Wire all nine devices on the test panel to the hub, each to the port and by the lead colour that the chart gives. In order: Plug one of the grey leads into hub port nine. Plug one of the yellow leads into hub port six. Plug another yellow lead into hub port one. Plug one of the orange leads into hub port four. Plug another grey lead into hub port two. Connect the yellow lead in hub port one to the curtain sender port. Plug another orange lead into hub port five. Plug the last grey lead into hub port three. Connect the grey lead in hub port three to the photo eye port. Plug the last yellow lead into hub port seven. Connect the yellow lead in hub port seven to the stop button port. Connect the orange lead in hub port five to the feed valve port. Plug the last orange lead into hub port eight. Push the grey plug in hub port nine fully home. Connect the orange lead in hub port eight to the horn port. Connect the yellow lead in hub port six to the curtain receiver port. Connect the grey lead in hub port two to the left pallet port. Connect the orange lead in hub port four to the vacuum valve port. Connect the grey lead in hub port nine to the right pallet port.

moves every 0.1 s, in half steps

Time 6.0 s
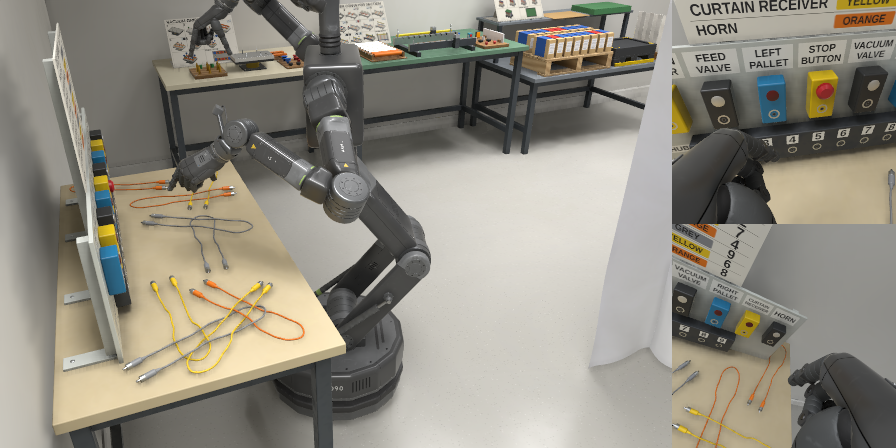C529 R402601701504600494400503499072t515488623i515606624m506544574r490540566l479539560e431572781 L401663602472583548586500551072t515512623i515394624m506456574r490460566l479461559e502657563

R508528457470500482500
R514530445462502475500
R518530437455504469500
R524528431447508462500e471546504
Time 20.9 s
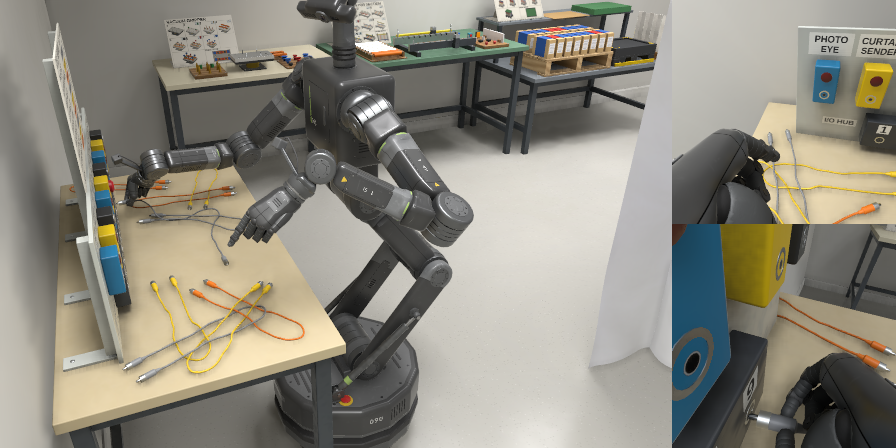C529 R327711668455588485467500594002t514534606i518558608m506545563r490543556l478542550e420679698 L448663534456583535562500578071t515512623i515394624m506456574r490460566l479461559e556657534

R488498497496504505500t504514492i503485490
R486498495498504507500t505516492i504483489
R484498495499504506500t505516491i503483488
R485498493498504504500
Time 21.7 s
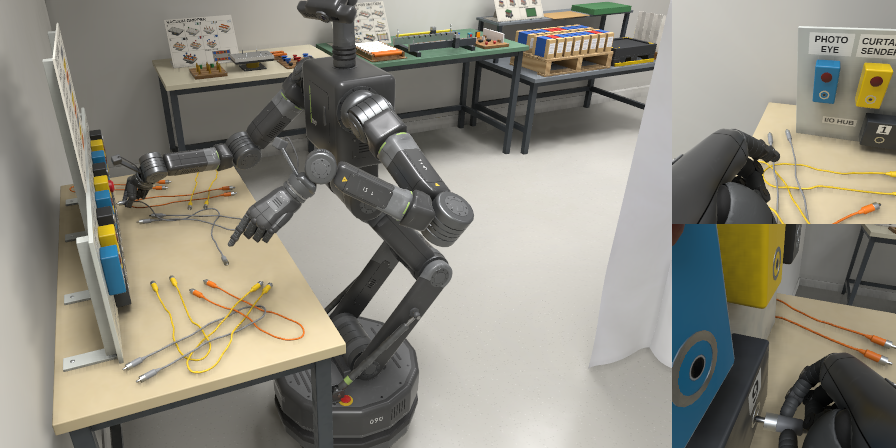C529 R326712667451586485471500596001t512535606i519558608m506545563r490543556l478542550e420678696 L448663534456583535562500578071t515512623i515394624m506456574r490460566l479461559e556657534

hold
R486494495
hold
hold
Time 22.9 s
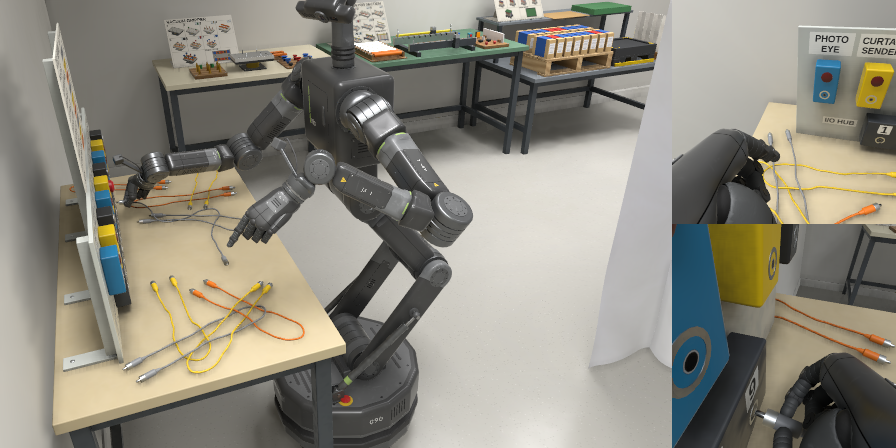C529 R327711667450585485471500596002t517534606i519557608m506545563r490543556l478542550e421680697 L448663534457583535562500578071t515512623i515394624m506456574r490460566l479461559e556657534

R508500507t503508497i501491494
Rt503507497i502491495
hold
hold
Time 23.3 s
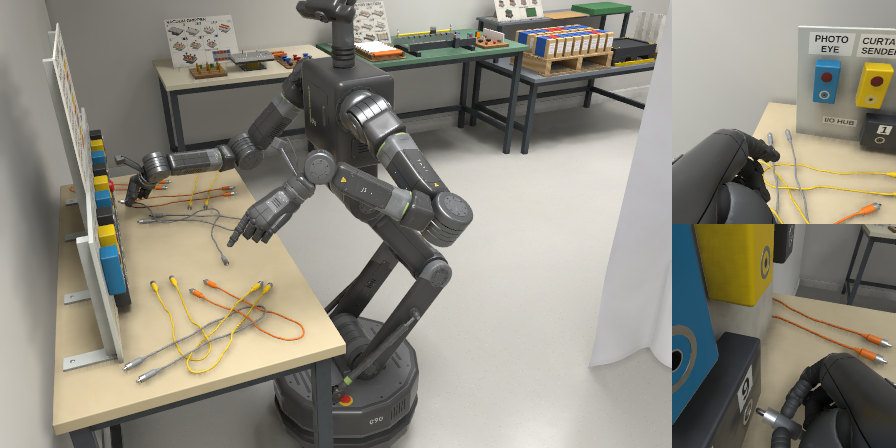C529 R328712668450586485471500596002t518534606i518557608m506545562r490543556l478542550e422680698 L448663534457583535562500578071t515512623i515394624m506456574r490460566l479461559e556657534

R500498503501492494500
R498498504505484489500
R496498505505482486500
R495498504506482488500
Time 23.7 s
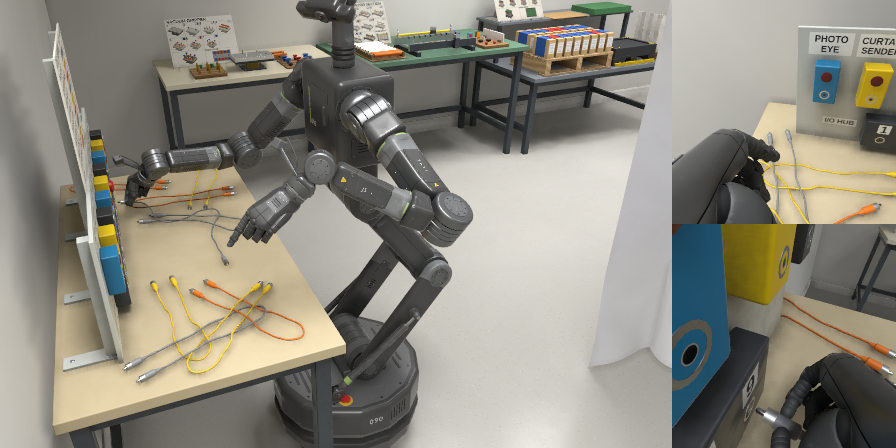C529 R328712668458589483462500592002t518534606i519557608m506545562r490543556l478542550e421679700 L448663534457583535562500578071t515512623i515394624m506456574r490460566l479461559e556657534

R497500502503488490500
R498500501501492494500
R498498501500496497500t500508497m500500501
hold
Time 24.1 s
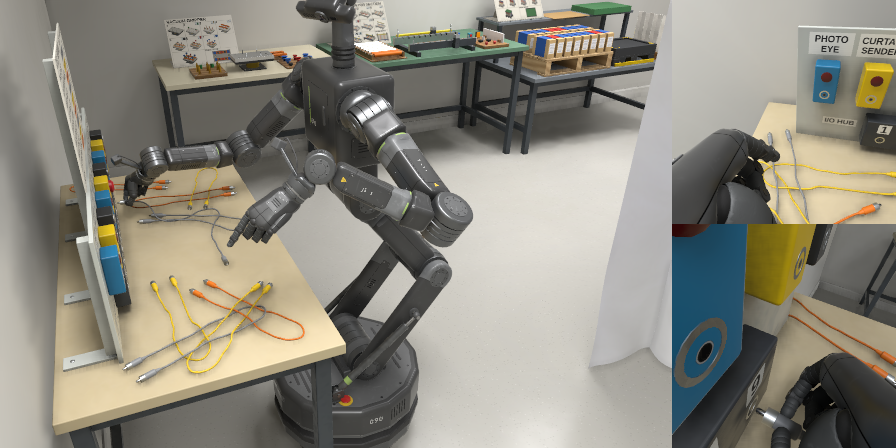C529 R327712668462591482457499590002t518534606i519557608m506545562r490543556l478542550e420678700 L448663534457583535562500578071t515512623i515394624m506456574r490460566l479461559e556657534

hold
hold
R500500503
R497502502500500503500
hold
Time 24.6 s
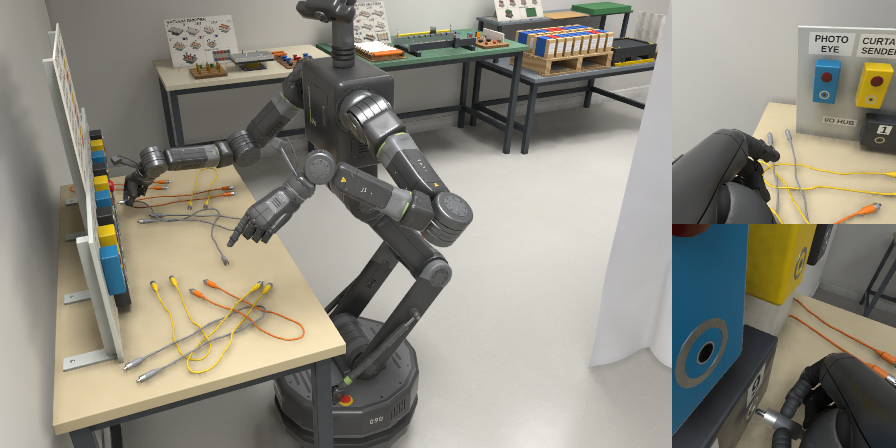C529 R327712668462591482457499590002t517534607i519557608m506545563r490543556l478542550e420678700 L448663534457583535562500578071t515512623i515394624m506456574r490460566l479461559e556657534

R496500501
R496498501
R494498499
hold
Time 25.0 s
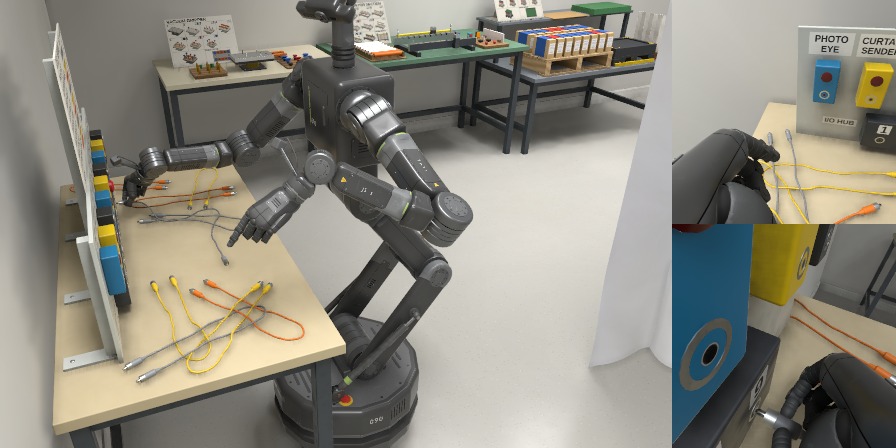C529 R326712668461591482457499590002t517534607i519557608m506545563r490543556l478542550e420678700 L448663534457583535562500578071t515512623i515394624m506456574r490460566l479461559e556657534

R496498501
hold
R497498500
R497498500
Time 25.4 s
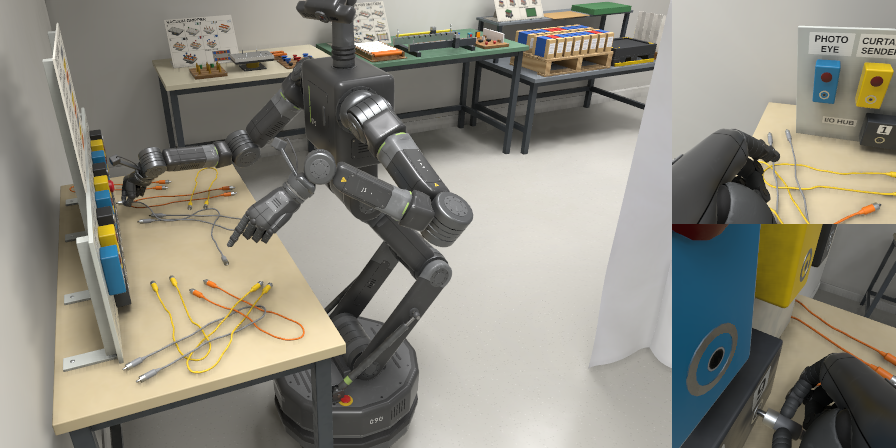C529 R326712668461591482457499590002t517534607i519557608m506545563r490543556l478542550e419678700 L448663534457583535562500578071t515512623i515394624m506456574r490460566l479461559e556657534

R494496499498502501500i502490494
R494496499498508504500t501510495i502489492
R496496498498512507500t502512494i503487491e497496492
R495498496496512508500t502514493i503486490
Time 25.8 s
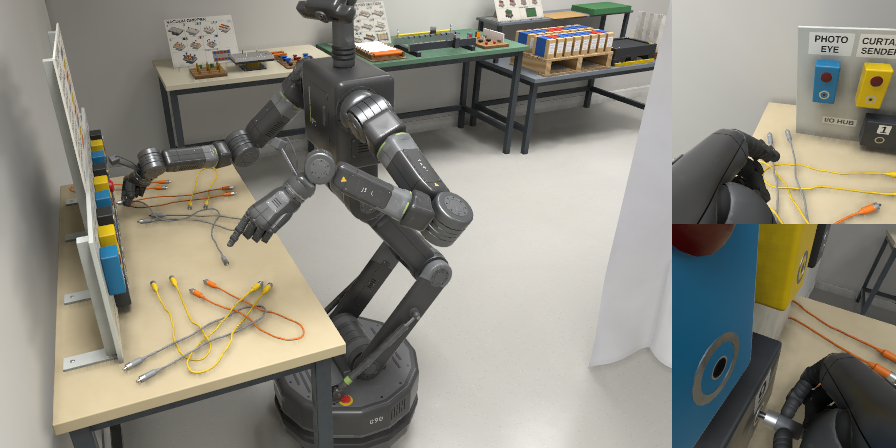C529 R326711668458589483461499592002t516534606i518557608m506545563r490543556l478542550e419677698 L448663534457583535562500578071t515512623i515394624m506456574r490460566l479461559e556657534

R492498499496512508500t502515492i503484489
R490498497498510507500t503517491i504483488
R489496495498510507500
R489496495496508505500
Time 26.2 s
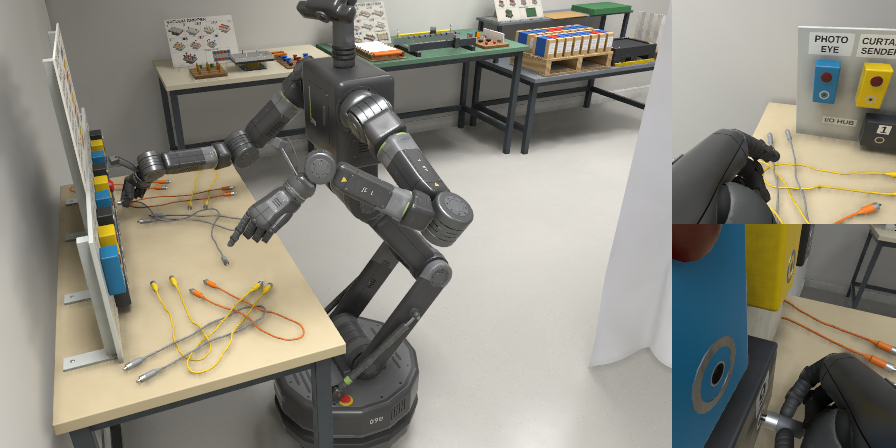C529 R325712667454587485468499595002t515534606i519557608m506545563r490543556l478542550e419677696 L448663534457583535562500578071t515512623i515394624m506456574r490460566l479461559e556657534

R489496498496508505500
R488496497
R486496498
R486496498
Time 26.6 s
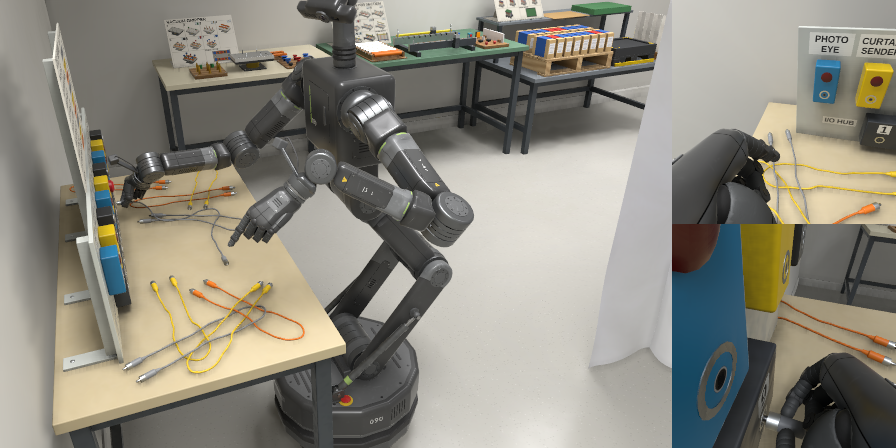C529 R324711667451586486472500596002t514534606i518557608m506545563r490543556l478542550e419677695 L448663534456583535562500578071t515512623i515394624m506456574r490460566l479461559e556657534

R486496498
hold
hold
R492498499
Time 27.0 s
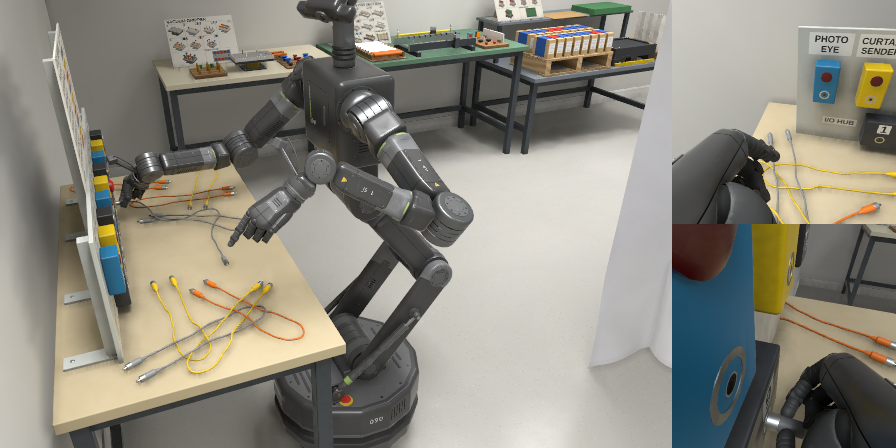C529 R323711667451586485472500596002t514534606i518557608m506545563r490543556l478542550e418676694 L448663534456583535562500578071t515512623i515394624m506456574r490460566l479461559e556657534

hold
hold
R496498501
R498498501
R504498502
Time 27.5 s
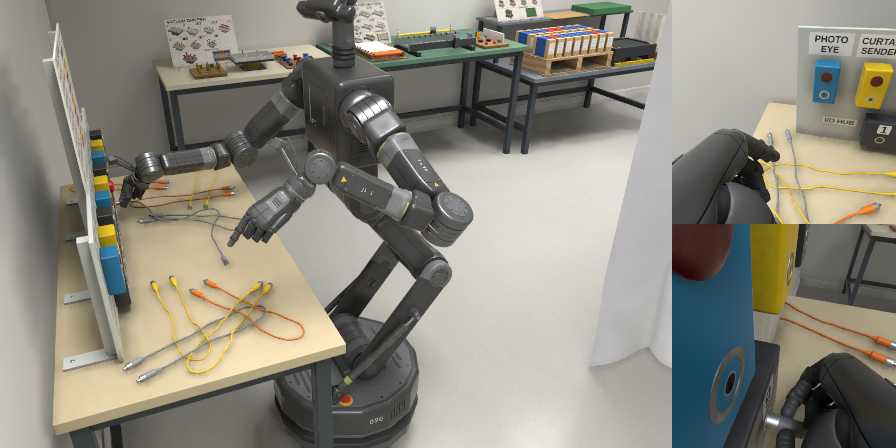C529 R323711667451586485472500596002t514534606i518557608m506545563r490543556l478542550e418677695 L448663534457583535562500578071t515512623i515394624m506456574r490460566l479461559e556657534

R507500502t505512494i503487491
R504500502t501504498i501495497
R501500502t499500500i500501500
R498498501t498499500
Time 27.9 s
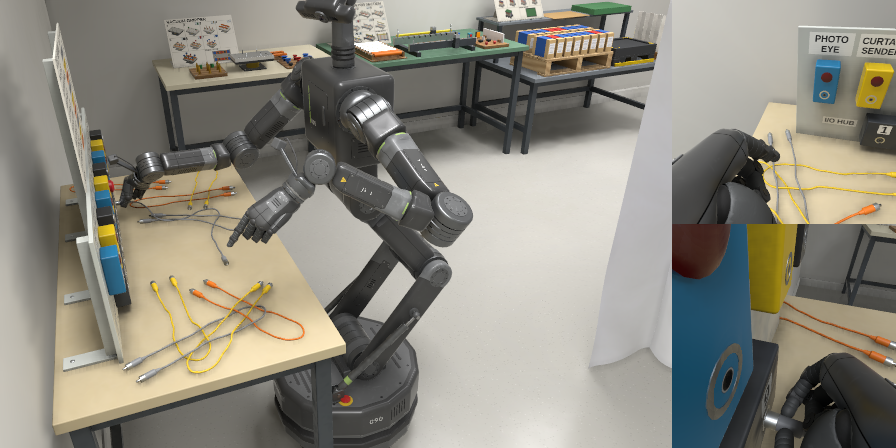C529 R324711666451586485472500596003t515534606i518559609m506545563r490543556l478542550e419677695 L448663534457583535562500578071t515512623i515394624m506456574r490460566l479461559e556657534

R500496503t499497501i500502500
R510478507t500496501i500502499
R527458513500498500500t500494501i499507499m500499502r500499501l500499501
R552446527500486500500t502496499m500499505r500499502l501497503
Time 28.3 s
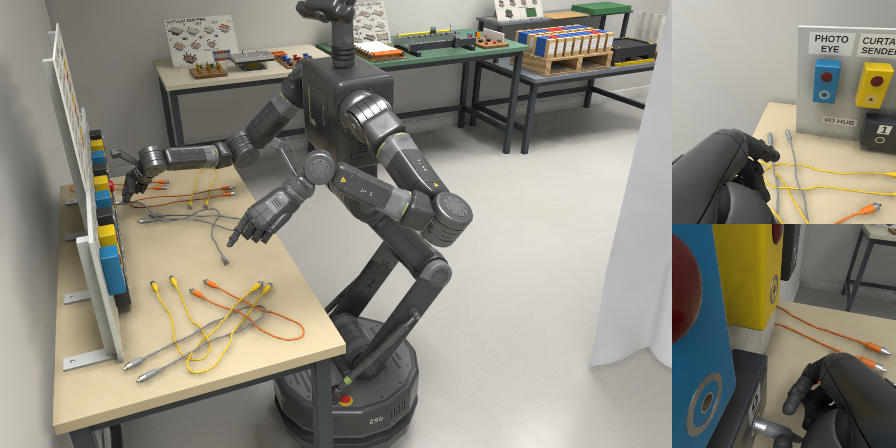C529 R327705668451586485470500596011t514528607i518564608m506544564r490542556l478541551e420678697 L448663534457583535562500578071t515512623i515394624m506456574r490460566l479461559e556657534

R573446539500472500500t502498499m500498507r500498506l500499504e541532597
R577452545500456503500t502500499i500501500m500499507r500499504l501498504e550526622
R569462544498444501500t502500500m500500506r500499507l501499505e553512630
R561474542498440501500e554498632
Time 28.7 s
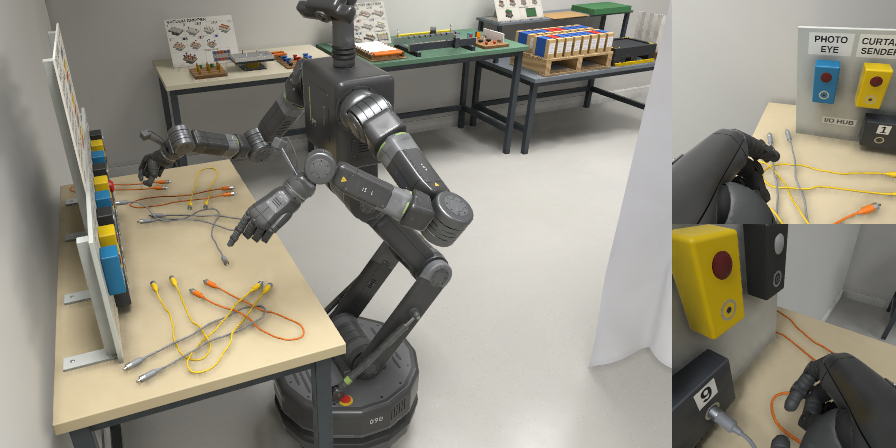C529 R343696676457585469441500581012t517528606i517566608m506543573r490541563l479539557e429683720 L448663534457583535562500578071t515512623i515394624m506456574r490460566l479461559e556657534

R557480545498438501500r500499503l500500503
R556490543498436501500m500500501r500500502
R556498543498436501500r500500501l500500501
R557512538497438500500
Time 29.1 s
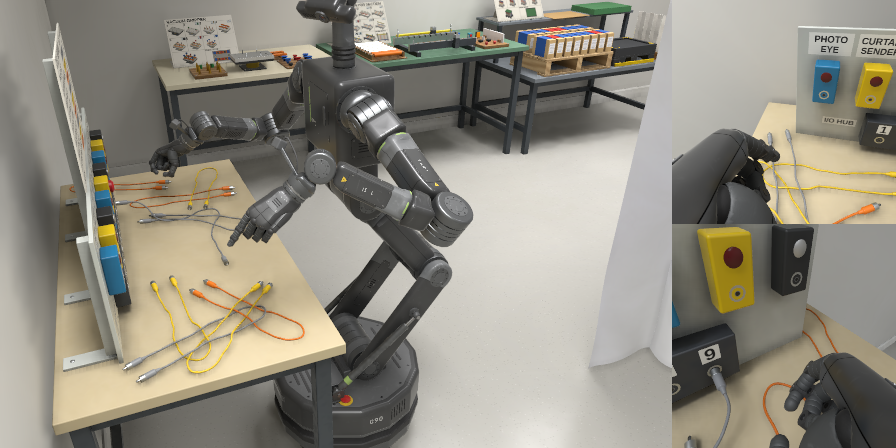C529 R355695684474584453412499548012t517527606i517566608m506543574r490540566l479539559e441678747 L448663534457583535562500578071t515512623i515394624m506456574r490460566l479461559e556657534

R556522533497436500500
R553532528496436501500e546406600
R550540525496438501500
R549556516497444500500
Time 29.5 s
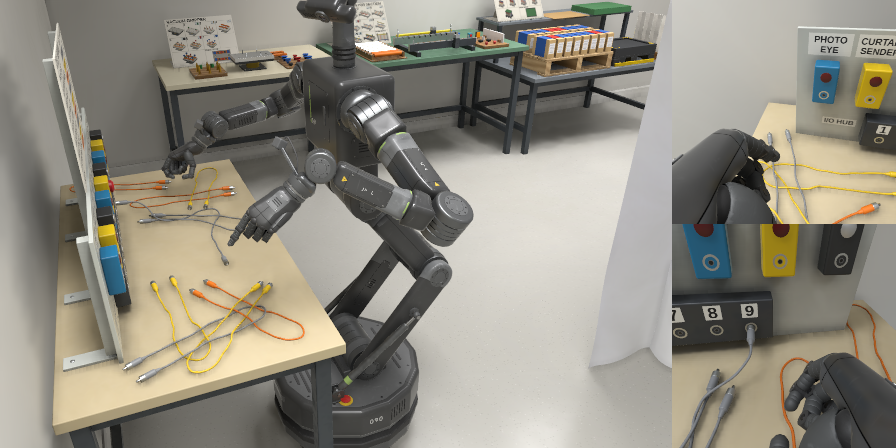C529 R367702689497584445400500505012t517527606i517566608m506543574r490540566l479539559e450660767 L448663534456583535562500578071t515512623i515394624m506456574r490460566l479461559e556657534

R543570508497452500500
R527566500497470500500
R512552496
R504530495
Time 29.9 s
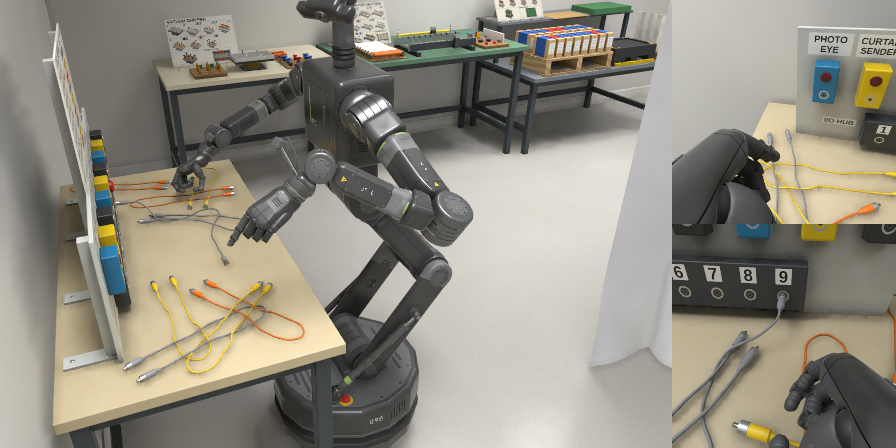C529 R373713689507583444401500487012t517527606i517566608m506543574r490540566l479539559e450654770 L448663534457583535562500578071t515512623i515394624m506456574r490460566l479461559e556657534

R500512497500500500500
hold
R498500501
hold
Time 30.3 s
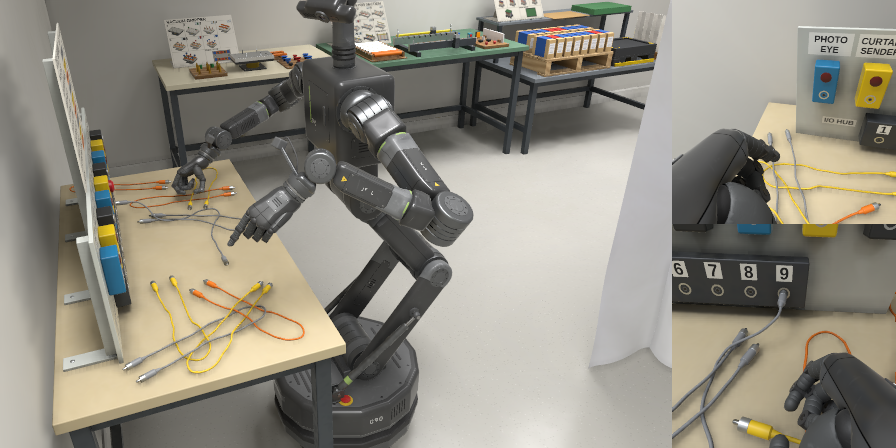C529 R373715689507583444401500487012t517527606i517566608m506543574r490540566l479539559e450655770 L448663534457583535562500578071t515512623i515394624m506456574r490460566l479461559e556657534

R499502498
R499508488
R497514480502498499500
R497520475
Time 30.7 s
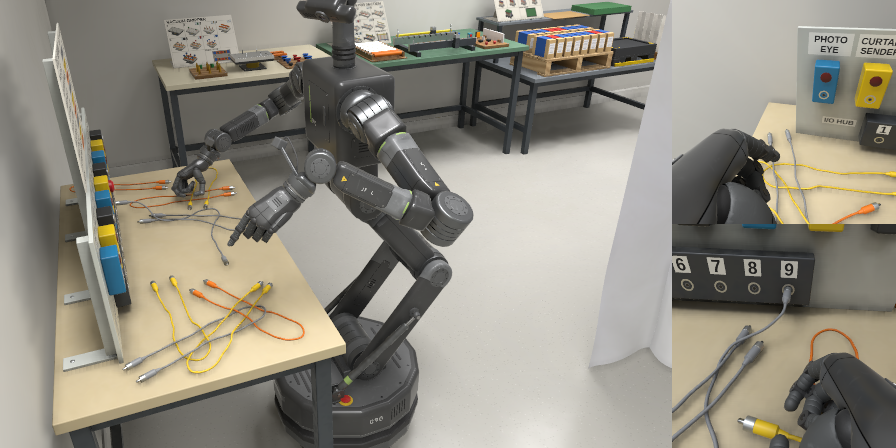C529 R373717686508583445401500486012t517527606i517566608m506543574r490540566l479539559e450658768 L448663534457583535562500578071t515512623i515394624m506456574r490460566l479461559e556657534

R498524477
R500526483
R499522491
R498518497
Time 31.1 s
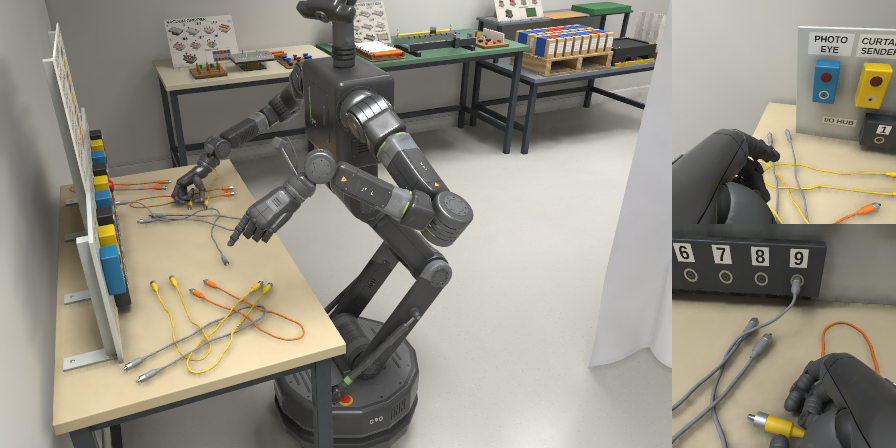C529 R374722683508583445401500486012t517527606i517566608m506543574r490540566l479539559e450663765 L448663534457583535562500578071t515512623i515394624m506456574r490460566l479461559e556657534

R497512500
R497508500
hold
hold
Rt500503500i500497500
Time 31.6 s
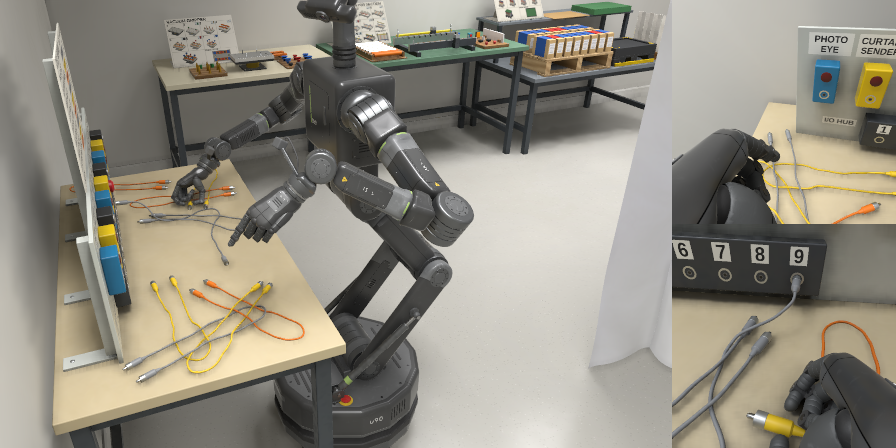C529 R373723683507583445401499486012t517527606i517566608m506543574r490540565l479539559e450664764 L448663534457583535562500578071t515512623i515394624m506456574r490460566l479461559e556657534

Rt500505500i500495500
hold
Rt500503500i501495500
Ri501495500
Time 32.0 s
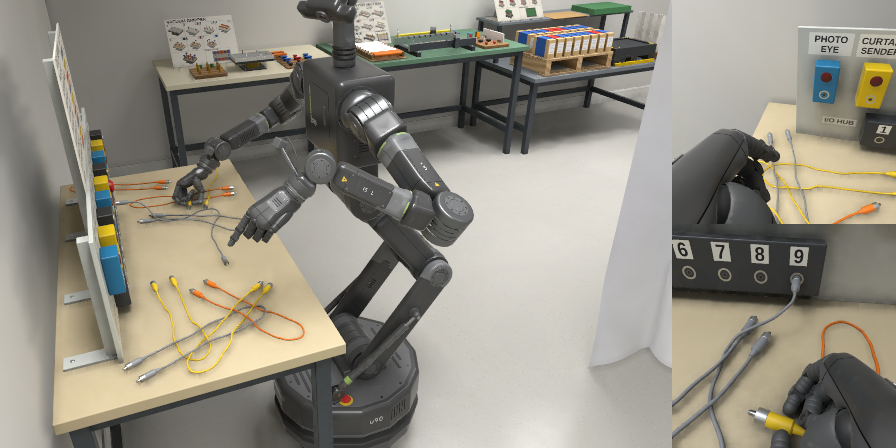C529 R373723683507584445401499487005t517532606i518561608m506543574r490540565l479539559e450664764 L448663534456583535562500578071t515512623i515394624m506456574r490460566l479461559e556657534

Rt500502500i501495500
Rt500499500i500499500
Rt501505497i501493496m500500499r500500499l500500499
Rt501512494i502487493m500500497r500500497l501501498
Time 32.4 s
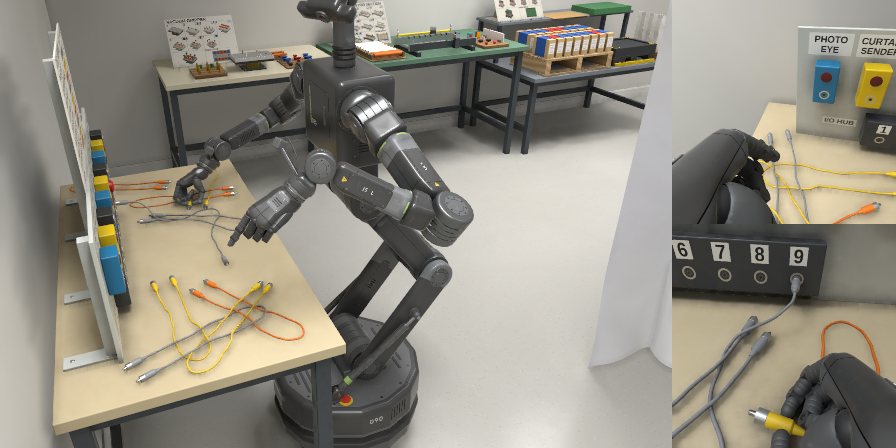C529 R373723683507584445401499487003t518533606i519558608m506543574r490540565l479539559e450664764 L448663534456583535562500578071t515512623i515394624m506456574r490460566l479461559e556657534

Rt502517491i503484490l501500497
Rt502517491m500500497r500500497l501501497
R503504500i504484489m500500497r500500497
Rt502517490i503483489m500500497l500500498
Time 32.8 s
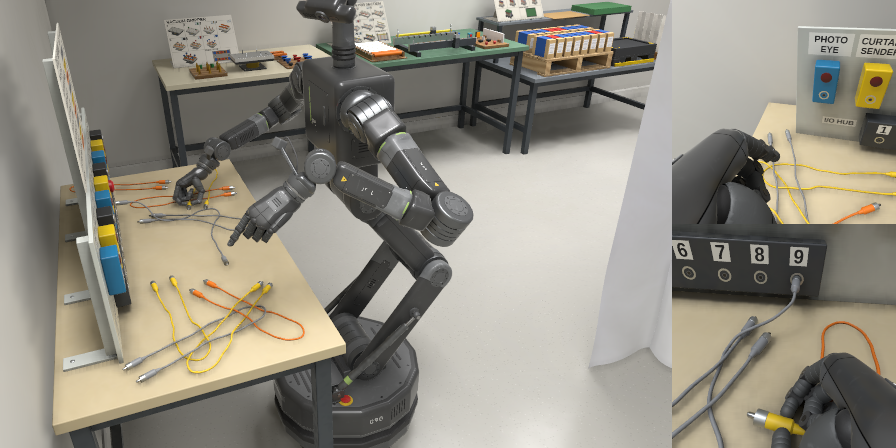C529 R373723683507583445401499486002t517534606i519557608m506543570r490540562l479540556e450664764 L448663534457583535562500578071t515512623i515394624m506456574r490460566l479461559e556657534

Rm500500497r500500497l500500498
hold
Rt502518490m500500497r500501497l500501498
R500494500
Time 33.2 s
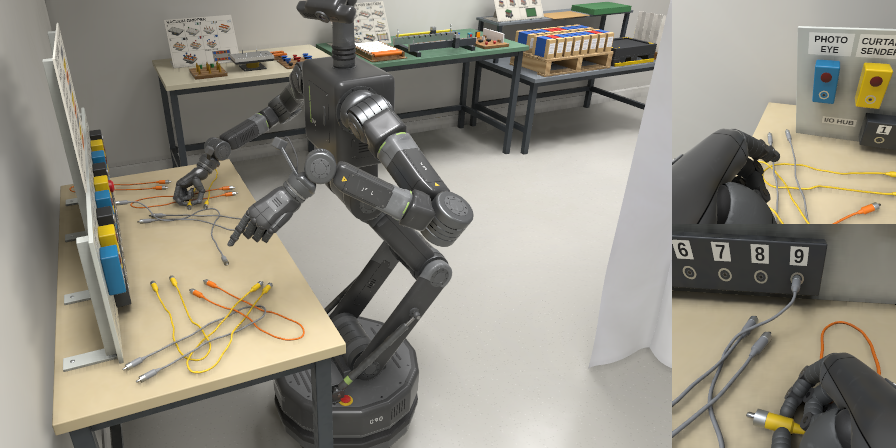C529 R373723683507583445401500486002t517534606i519557608m506543566r490540559l479540553e450664764 L448663534457583535562500578071t515512623i515394624m506456574r490460566l479461559e556657534

R500474500m500500497r500501498l500501498
R496450491499506496500t502516491i503484490m500501498r500501498
R491426474501520492500t502512494i502488493m500501498l500501498
R485426456504534485500t501509495i502490494
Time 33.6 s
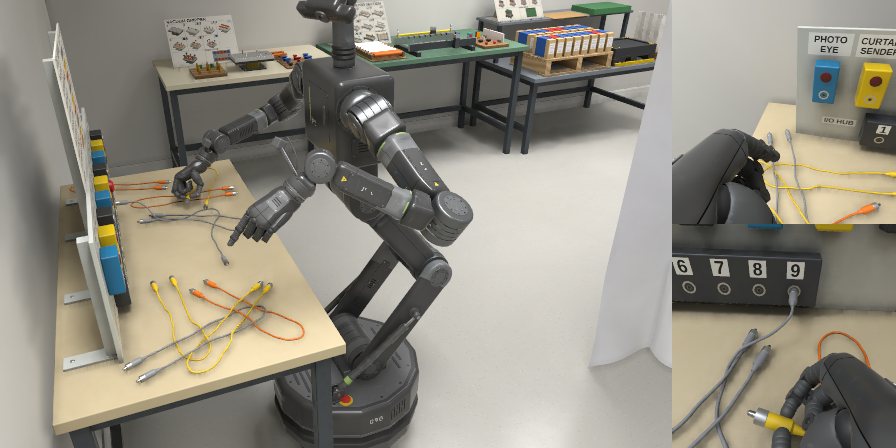C529 R373714681507583445400503492002t517534607i519557609m506544563r490542557l478541551e450664765 L448663535457583535562500578071t515512623i515394624m506456574r490460566l479461559e556657534

R480444443504544482500m500501499r499501499
R477468435503550480500t502511494i499488493
R477478430501552477500t502513493i501487492
R475484429501554477500t502515492i502486491r500501500
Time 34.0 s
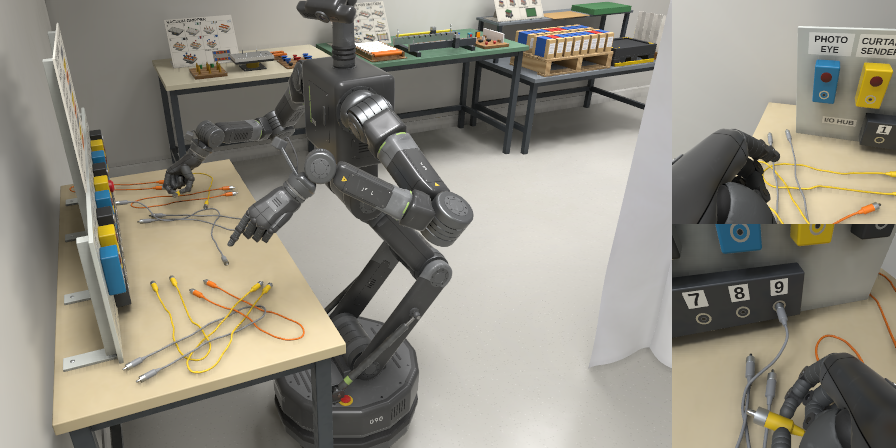C529 R369705669500584445405517526002t518534607i518557609m506545562r490542556l478542550e443678748 L448663534457583535562500578071t515512623i515394624m506456574r490460566l479461559e556657534

R478490429498554477500t502516491i504484490
R481494430496552478500t502518490i504483489
R481500430495552479500
R483504429493552480500t502516491i504484489e465514387
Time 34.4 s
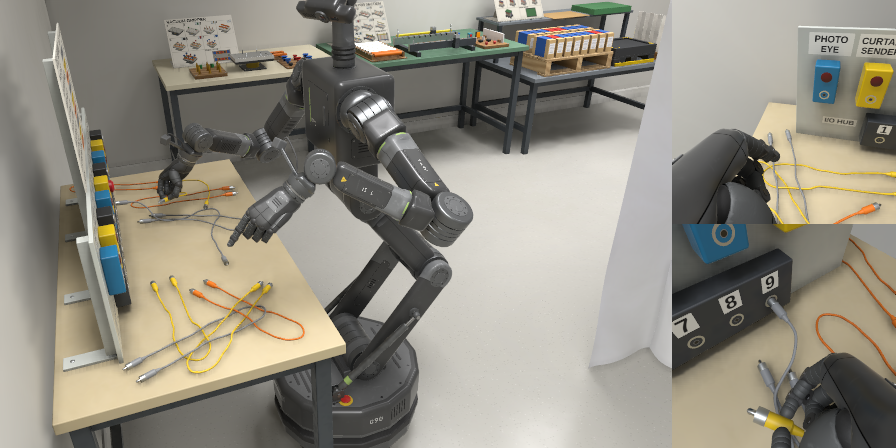C529 R364704654492583445425532558002t518534607i518557609m506545562r490543556l478542550e434686723 L448663534457583535562500578071t515512623i515394624m506456574r490460566l479461559e556657534

R481510430489552481500
R479512434487550482500t501514493i503486491
R475516432487552482500t501511494i503488493
R468520429487548485500t501513493i503487492e469478414
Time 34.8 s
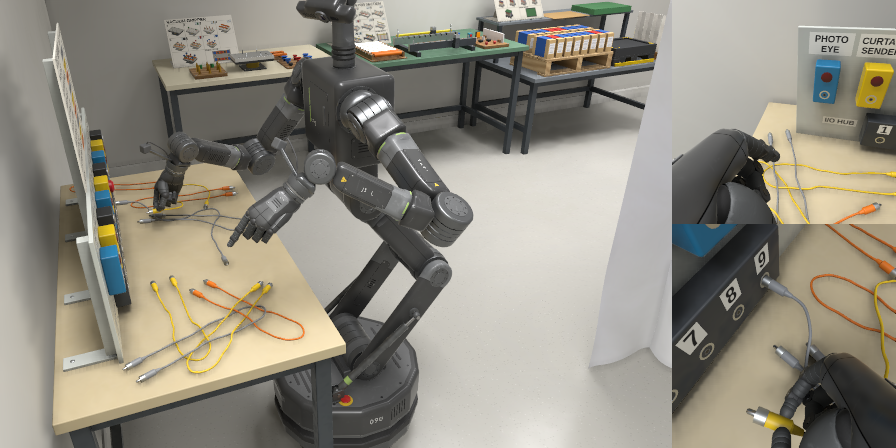C529 R360706640482580443456546577002t517534607i521557609m506545562r490543556l478542550e430687701 L448663534457583535562500578071t515512623i515394624m506456574r490460566l479461559e556657534

R457524425489540488500t501511494i500488492e454460434
R451524437492528493500t502513493i498487492e457456445
R453516455t503514492i503486491e471466454
R465510476497504500500t503516491i503484490e483478470
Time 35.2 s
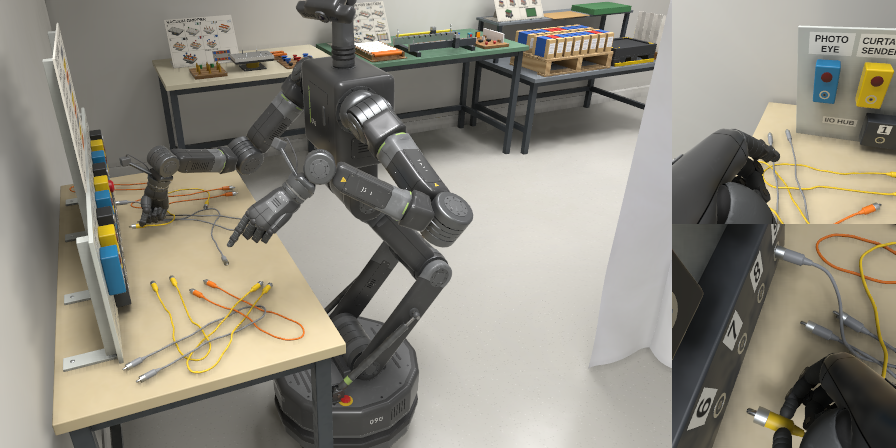C529 R351711626475578443476552582002t517534607i518557609m506545562r490543556l478542550e422679688 L448663534457583535562500578071t515512623i515394624m506456574r490460566l479461559e556657534

Rt503518490i504483488
Rt503516491i504484489
Rt502512494i503488493
R500500503t501508496i502491495
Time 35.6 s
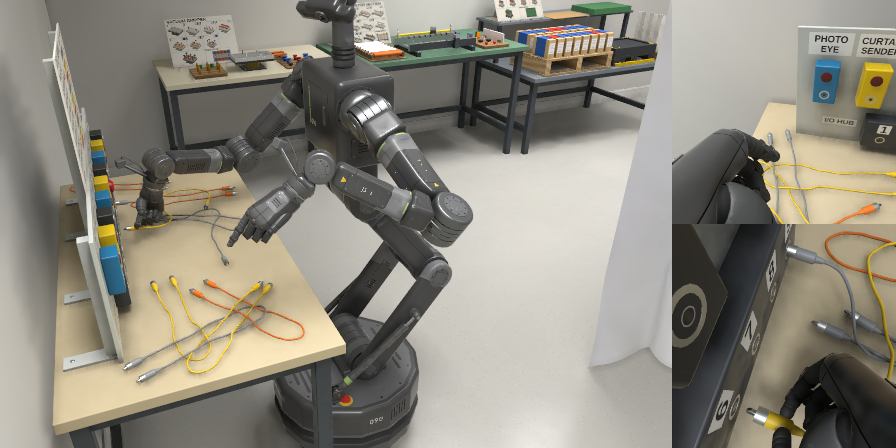C529 R349712625474578442476553582002t517534607i521557609m506545562r490543556l478542550e421678686 L448663534457583535562500578071t515512623i515394624m506456574r490460566l479461559e556657534

hold
Rt502509495
hold
hold
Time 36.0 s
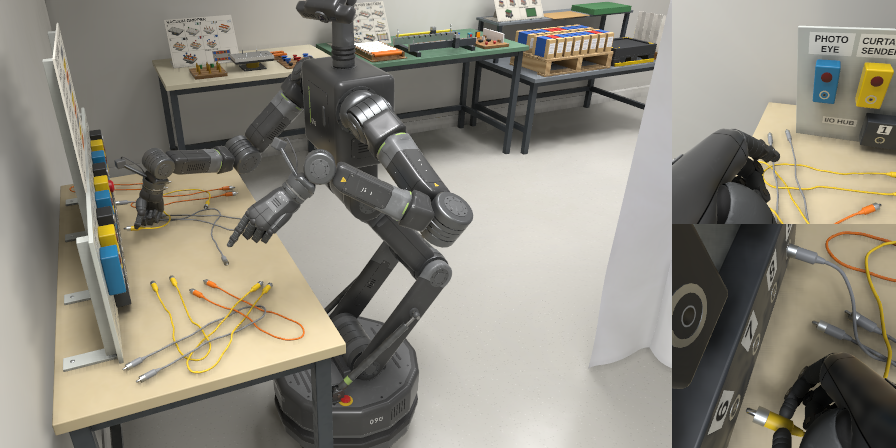C529 R348712625474578442476553582002t517534607i519557609m506545562r490543556l478542550e421678686 L448663534457583535562500578071t515512623i515394624m506456574r490460566l479461559e556657534

hold
R497498502500496500500
R494496502500492497500
R492496503502490496500
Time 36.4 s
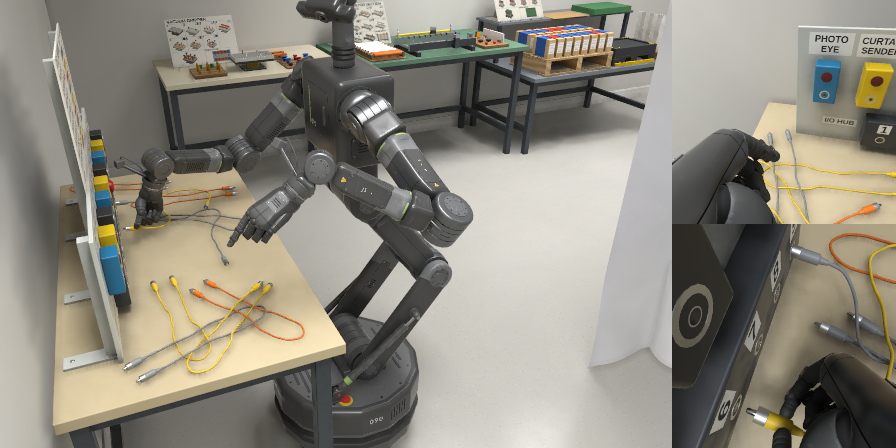C529 R348712625477578442474553581002t517534607i519557609m506545562r490543556l478542550e420677686 L448663534457583535562500578071t515512623i515394624m506456574r490460566l479461559e556657534

R492496503502490496500
R494496502
R496496501500496500500
hold
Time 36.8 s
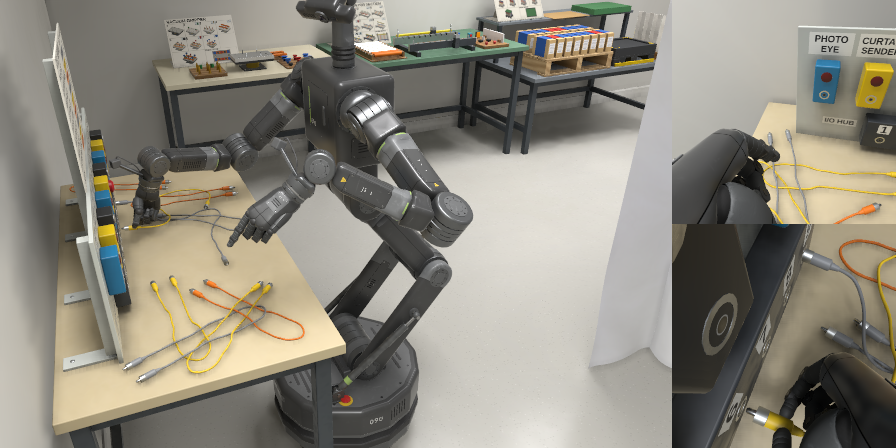C529 R347711625481579442471552580002t517534607i519557609m506545562r490543556l478542550e419676686 L448663534457583535562500578071t515512623i515394624m506456574r490460566l479461559e556657534

hold
hold
R498500501
R497500502500500497500
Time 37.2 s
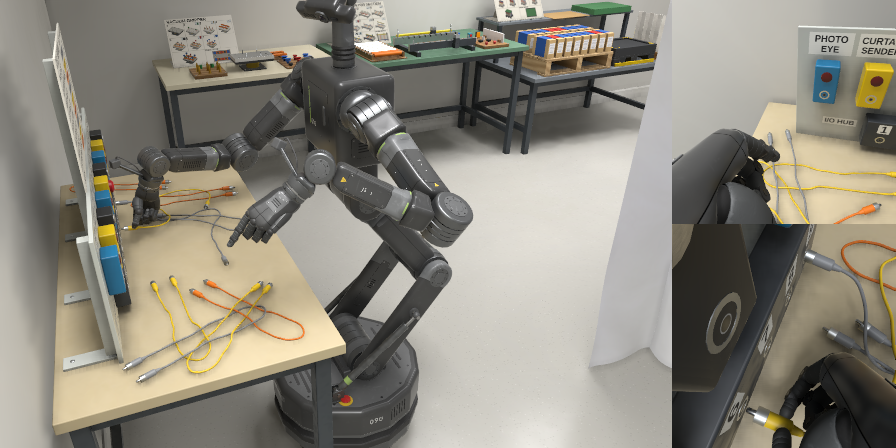C529 R347711625481579442470552580002t517534607i519557609m506545562r490543556l478542550e419676686 L448663534457583535562500578071t515512623i515394624m506456574r490460566l479461559e556657534

R496498501
hold
R497498500
R496498501
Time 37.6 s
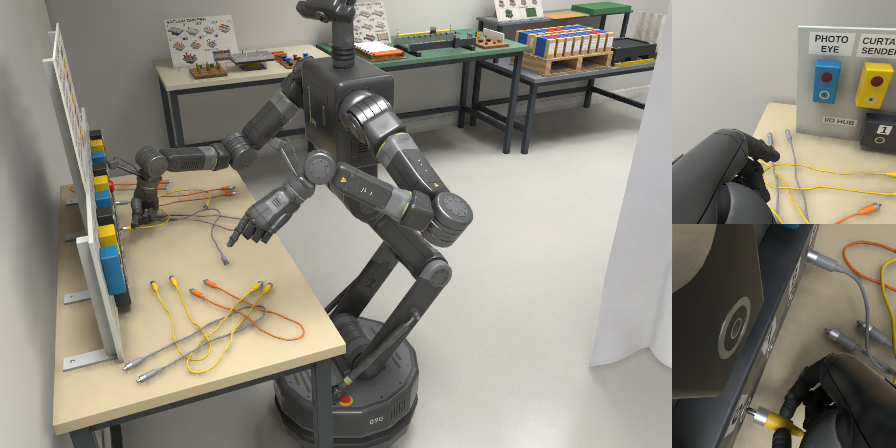C529 R346711624482579442471552580002t517534607i519557609m506545562r490543556l478542550e418675686 L448663534457583535562500578071t515512623i515394624m506456574r490460566l479461559e556657534

R496498501
R496498501
R496498501
R496496501
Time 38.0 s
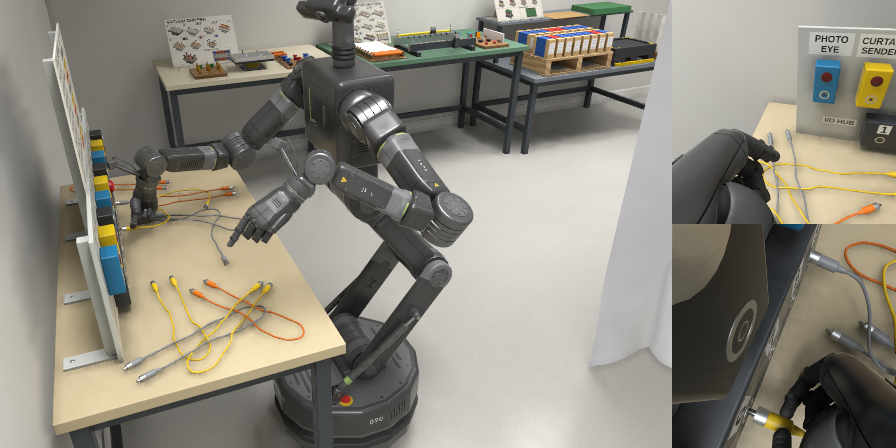C529 R346711624482579442471552580002t517534607i519557609m506545562r490543556l478542550e418674685 L448663534457583535562500578071t515512623i515394624m506456574r490460566l479461559e556657534

R494496502t502510495i502490494
R494496502500502500500t502512494i502488492
R493496500498506501500t503514493i502486491
R493494498498508504500t503515491i501485489
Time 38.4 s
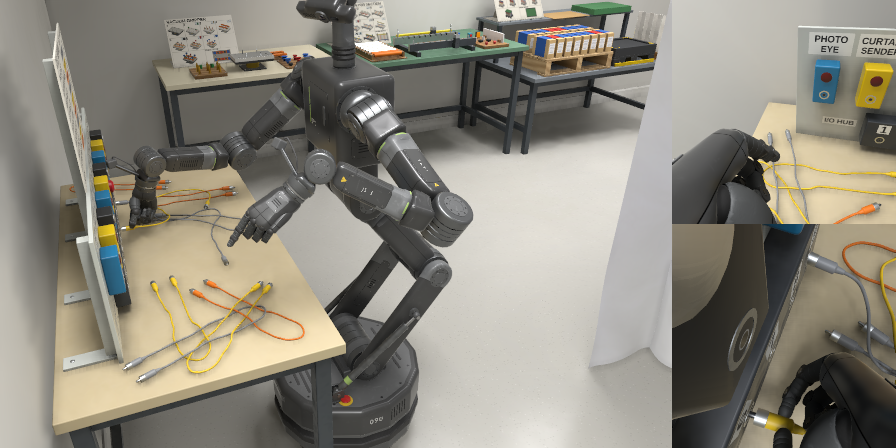C529 R345711624480579442473552581002t516534607i520557609m506545562r490543556l478542550e418674685 L448663534457583535562500578071t515512623i515394624m506456574r490460566l479461559e556657534

R493496498498508504500t504517490i502483488
R492498499498508504500
R490498500498508504500
R490498500498508504500
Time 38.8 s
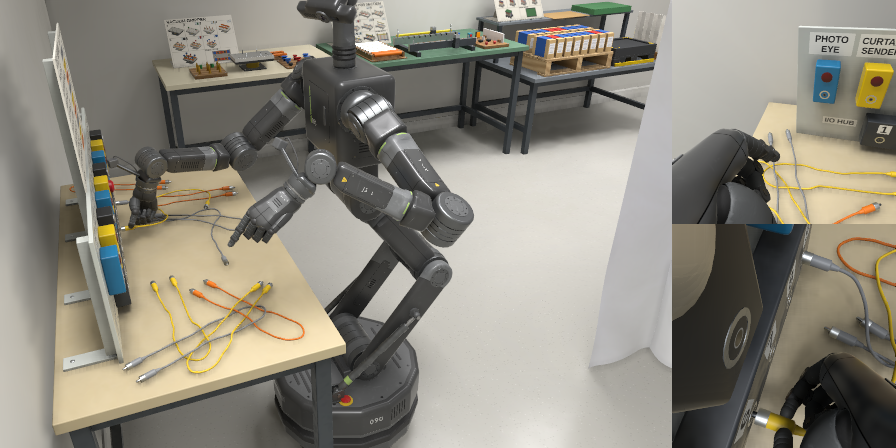C529 R344711624476578442475553581002t516534606i518557609m506545562r490543556l478542550e418674684 L448663534456583535562500578071t515512623i515394624m506456574r490460566l479461559e556657534

R487498499498508504500
R486498501498506504500
R486498501
R487498499
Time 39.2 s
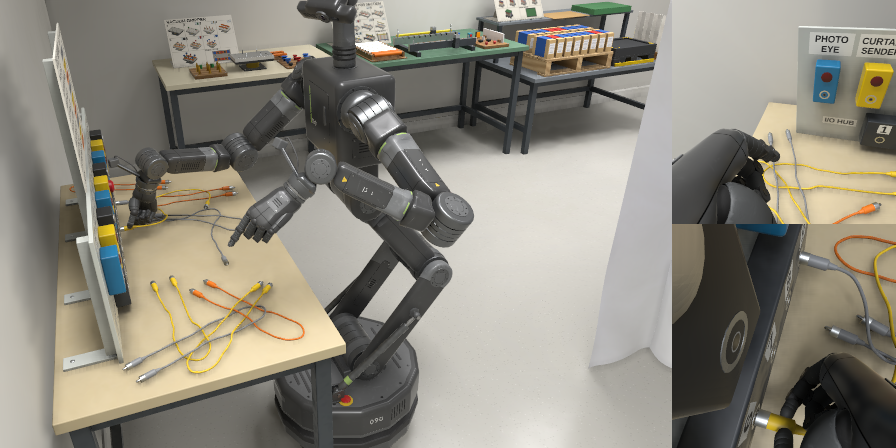C529 R343711623472577442477553582002t515534606i518557609m506545562r490543556l478542550e419674683 L448663534456583535562500578071t515512623i515394624m506456574r490460566l479461559e556657534

R487498499
R487498499
hold
hold
hold
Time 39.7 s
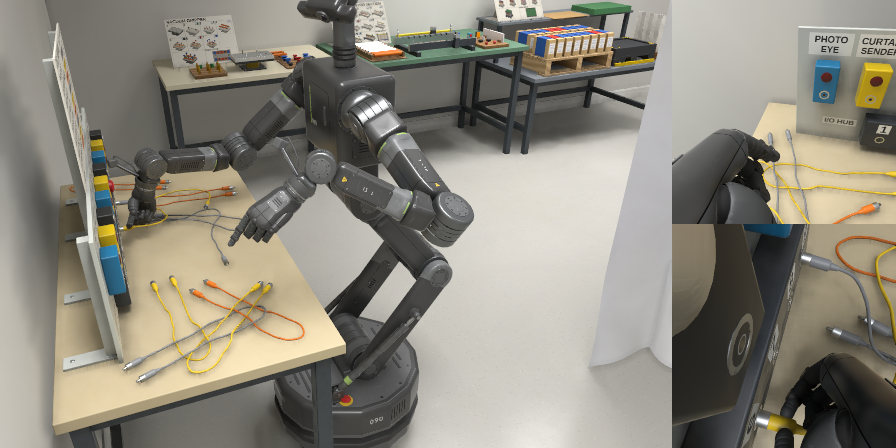C529 R343711623472577442477553582002t515534606i518557609m506545562r490543556l478542550e418674683 L448663534456583535562500578071t515512623i515394624m506456574r490460566l479461559e556657534

R494498502 L485520511t500495501i500505501
R498498504 L473544520t500489502i500510502
R502500503 L450568529500506500500t500489501i500512501
R505500504t504513493i503486491 L431580531500510500500t500489499i500513495
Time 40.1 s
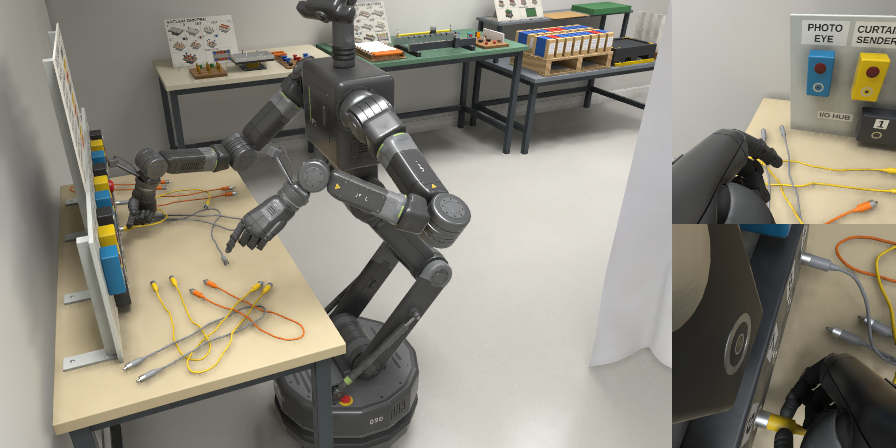C529 R343711623472577442477553581002t515534606i518557609m506545562r490543556l478542550e419675683 L444669537457583535563500578060t515504625i515402625m506456574r490460566l479461559e554657533

Rt501505498i501495498 L414580531500514500500t500490494i500511491e431514476
R500498503t499500500i500501500 L401572527500518500500t500489488i500511484e410542489
Rt499499500 L391562527498520501500t501489484i501511487
R501494504t499497500i499502499 L382558532498522501500t501490488i501510492
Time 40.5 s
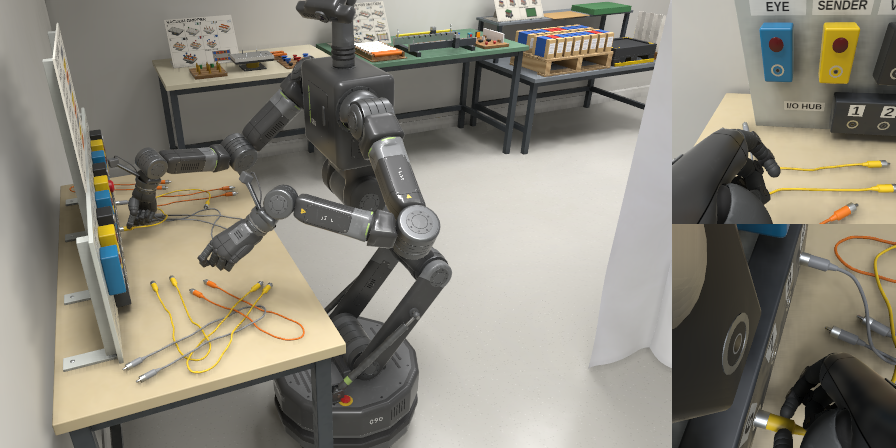C529 R343711623472577442477553582003t515533607i518559610m506545562r490543556l478542550e419675683 L423687543462583541572499569033t516488613i516422610m506456574r490460566l479461559e536664530

R510478507t500496501i500502499 L379552538501522502500t501488493i501510498
R525456514t500494499i499507499m500499502r500499501l500499501e498504521 L378548540501522502500t501490498i501505500
R546436533504494502500t501495500i499508499m500499506r500500503l500499503e493504555 L382548542498522501500t501491499i501505500
R565426559509486506500t501499499i499505499r500499504l501498506e496510580 L386552544498520501500t499501499i500502499
